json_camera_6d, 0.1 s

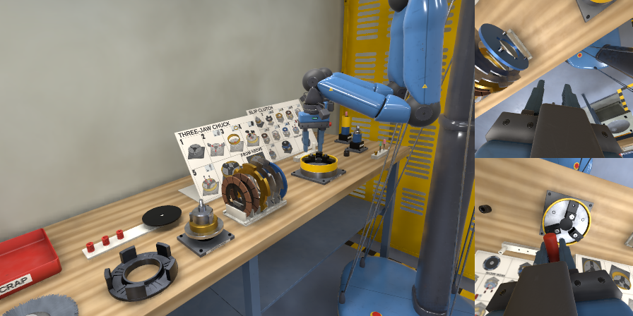R 376 -132 1313, 7 94 33, -40 33 -85, 22. L 259 -36 1017, 6 94 33, 100 -4 -7, 38. Base. Camera 533, -7 -94 -33
{"right": {"position": [0.376, -0.132, 1.313], "rotation": [0.913, 0.073, -0.401, -0.402, 0.328, -0.855], "gripper": 0.022}, "left": {"position": [0.259, -0.036, 1.017], "rotation": [0.050, -0.331, 0.942, 0.997, -0.042, -0.068], "gripper": 0.038}, "base": [0.000, 0.000, 0.000]}

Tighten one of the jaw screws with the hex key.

{"right": {"position": [0.376, -0.127, 1.308], "rotation": [0.947, 0.042, -0.318, -0.313, 0.333, -0.889], "gripper": 0.000}, "left": {"position": [0.260, -0.036, 1.018], "rotation": [0.050, -0.331, 0.942, 0.997, -0.042, -0.068], "gripper": 0.038}, "base": [0.000, 0.000, 0.000]}
